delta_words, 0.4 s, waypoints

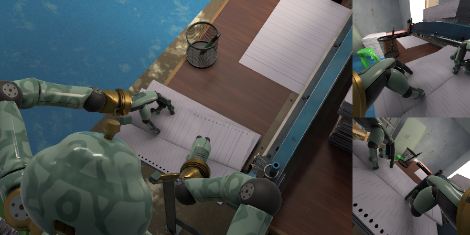R 39 1277 504, 0 96 30, 39 -27 88, 0, tips 18 37 67, 15 38 104, 5 36 62. L -43 1276 587, 50 78 -36, -59 0 -81, 31, tips 15 -9 105, 13 -69 106, 5 -37 61. Camera 1309, -1 91 42, 100 1 0

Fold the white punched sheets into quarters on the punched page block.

R right 14 up 16 near 6 tipnear 2 cw 1 tipright 2t501501501i499506502m500500500 L right 2 down 5 away 1 tipaway 0 open 1t498500500i499501500m500500500
